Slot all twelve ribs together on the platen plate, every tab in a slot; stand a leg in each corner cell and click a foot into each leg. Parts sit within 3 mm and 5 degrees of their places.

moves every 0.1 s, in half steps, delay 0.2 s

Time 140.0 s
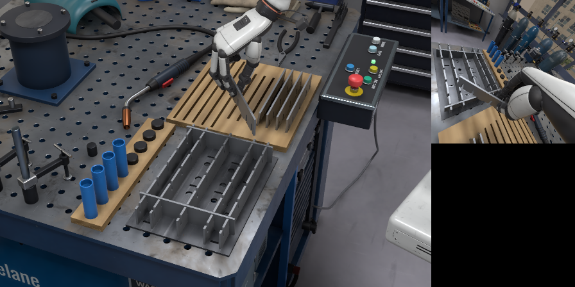C539 R511741605498600497407497463000t522557676i533577678m509577678r486561580l469559572e617644564

R469496437495462498500
R471496438495464498500
R471498438496464500500
R471498438496462500500
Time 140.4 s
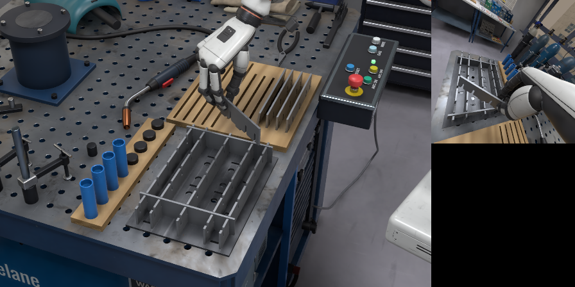C539 R505741591501600495421498438000t521557676i533577678m509577678r486561580l469559572e608649565

R471496438495462498500
R471496438495464498500
R469498433496464500500
R468504429496466500500
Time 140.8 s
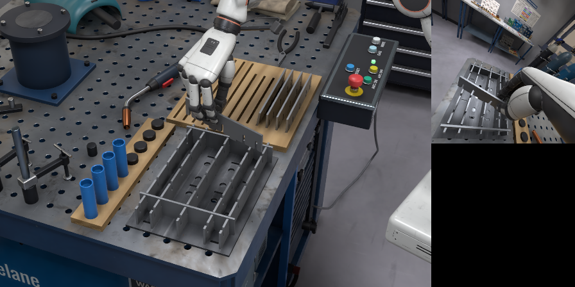C539 R498741577504600494442497419000t521557676i533577678m509577678r486561580l469559572e598655565

R468520429497476499500
R470534434497484499500
R484540459
R497534488
